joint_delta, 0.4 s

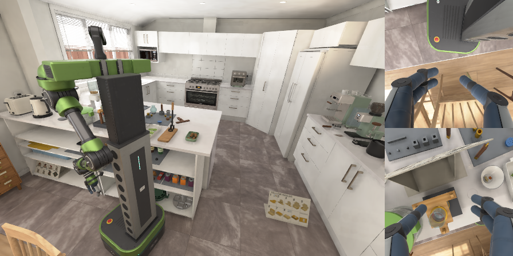R joints 14 41 105 -1 -105 158, 632 -393 1215, -1 -25 -97, -100 -4 2, 84, tips 0 -51 145, 12 50 146, -12 50 147. L joints -5 -51 116 3 -105 5, 37 219 761, 0 0 -100, -100 0 0, 40, tips 0 29 145, 12 -28 146, -12 -28 146. Torso joints 688. Base. Camera -915 584 1675, 44 -78 -44, -86 -51 4

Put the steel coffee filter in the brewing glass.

R631495544545464459501t500500501i500500500m500501500 L500500500500500500501t500500500i500501500m500501500 B500500500
